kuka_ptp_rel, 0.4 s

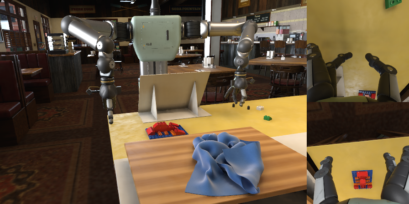R joints 99 44 -117 94 -69 5 -46, 549 -288 123, 0 0 -100, -100 -8 0, 126, tips 0 -76 145, 23 102 129, 0 73 147, -23 102 129. L joints 98 80 -119 118 -70 -9 -49, 377 423 91, 0 -1 -100, 100 9 0, 32, tips 0 28 145, 23 -98 134, 0 -21 146, -23 -102 129. Torso joints 751. Base. Camera 1564 -204 450, -96 11 -26, 12 99 -3

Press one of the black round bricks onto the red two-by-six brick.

R: PTP_REL {A1 0.21, A2 -0.04, A3 0.06, A4 -0.05, A5 -0.22, A6 0.21, A7 -0.02}
L: PTP_REL {A1 -0.83, A2 15.23, A3 1.31, A4 0.14, A5 -1.39, A6 -1.46, A7 -14.74}
L: GRIP(33.1)
L: SET_thumb({thumb_x 0.0, thumb_y 3.2, thumb_z 1.8})
L: SET_index({index_x 0.0, index_y -1.7, index_z -1.7})
L: SET_middle({middle_x 0.0, middle_y -10.8, middle_z 2.8})
L: SET_ring({ring_x 0.0, ring_y -2.0, ring_z -0.7})
SET_torso({t1 -2.4})
